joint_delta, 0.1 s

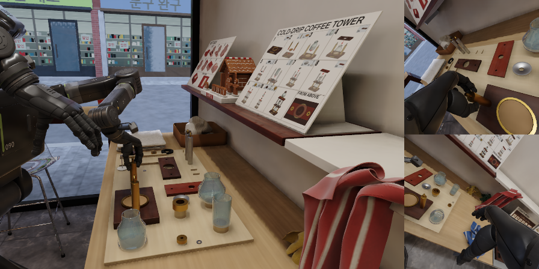R joints 112 71 -66 133 -88 93 -127, 361 -244 1096, 0 1 -100, 99 17 0, 96, tips 15 -12 123, 21 106 124, 4 106 125, -13 107 122, -28 104 102. L joints 109 25 -108 123 81 -108 160, 389 141 904, 1 0 -100, -43 -90 0, 20, tips 14 -27 125, 24 -63 126, 6 -62 126, -10 -41 66, -22 -39 59. Torso joints 239. Base. Camera 642 -770 1281, 0 96 -27, 100 1 2

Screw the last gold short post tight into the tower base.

R498500499501498498501500t500500500 L497500501496502500494483t502487496i499504498m500505498r500500497l501500498 B500500500
